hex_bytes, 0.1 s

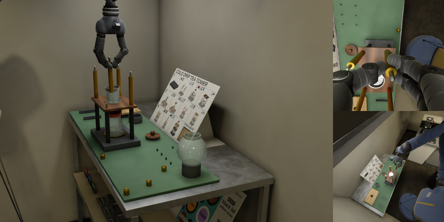R -211 271 1432, -3 100 -2, -92 -4 -39, 2, tips 0 -15 176, 15 7 177, -15 13 178. Base. Camera 643, 0 31 95, 100 -1 0

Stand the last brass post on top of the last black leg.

7BF82B867800800800FFF800800800800800800800800800800800800
